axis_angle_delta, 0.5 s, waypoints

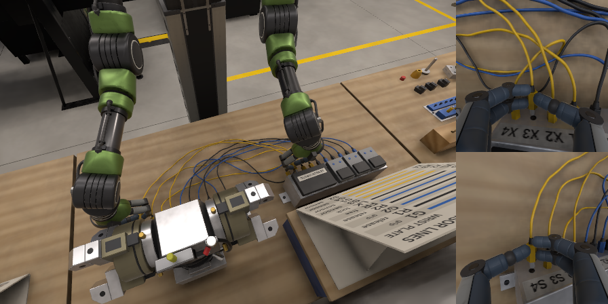R 575 -381 39, -10 35 -93, -10 93 35, 4, tips 0 -11 128, 12 9 131, -12 11 131. L 577 139 38, -6 -14 -99, 13 98 -15, 4, tips 0 10 128, 12 -10 130, -12 -11 131. Base. Camera 853 -192 691, -52 18 -84, 34 94 -1

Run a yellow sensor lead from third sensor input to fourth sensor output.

right position: 0.4 0.1 -0.3; rotation: -0.58 -0.81 0.10 0.4; gripper: 0.0; thumb: 0.0 1.0 -0.6; index: 0.0 -0.9 -0.6; middle: 0.0 -1.2 -0.8
left position: 0.5 0.0 -0.3; rotation: 0.08 -0.99 -0.10 0.3; gripper: 0.0; thumb: 0.0 -0.9 -0.5; index: 0.0 1.0 -0.6; middle: 0.0 1.3 -0.9
base: 0.1 0.0 0.0
